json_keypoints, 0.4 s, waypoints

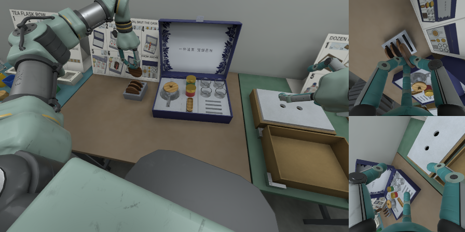R 514 -209 248, 77 13 -63, -62 -8 -78, 95, tips 0 -56 147, 49 28 147, -48 28 147. L 563 421 147, -3 -1 -100, 99 17 -3, 5, tips 0 15 147, 7 -4 146, -7 -4 146. Base. Head 22 52. Camera 95 29 515, 56 23 -80, 37 -93 0
{"right": {"points": [421.9, -224.4, 323.6, 549.9, -204.1, 293.1, 478.0, -213.1, 203.4], "thumb": [0.0, -55.7, 146.5], "index": [48.7, 28.1, 146.8], "middle": [-47.8, 27.6, 146.9]}, "left": {"points": [566.9, 422.0, 266.7, 575.5, 423.4, 146.3, 551.1, 419.2, 147.1], "thumb": [0.0, 15.3, 146.8], "index": [6.7, -4.4, 146.0], "middle": [-6.6, -4.3, 145.8]}, "base": [0.0, 0.0, 0.000], "head": [0.380, 0.915]}

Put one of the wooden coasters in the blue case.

{"right": {"points": [422.0, -224.5, 323.9, 550.0, -204.0, 293.1, 477.6, -213.3, 203.4], "thumb": [0.0, -56.0, 147.1], "index": [49.4, 27.6, 146.8], "middle": [-48.1, 27.7, 146.9]}, "left": {"points": [535.4, 350.2, 302.8, 541.1, 351.9, 182.5, 521.4, 348.3, 183.2], "thumb": [0.0, 8.4, 143.6], "index": [4.2, 1.3, 143.4], "middle": [-2.6, 1.3, 142.8]}, "base": [0.1, -0.1, 0.000], "head": [0.382, 0.914]}
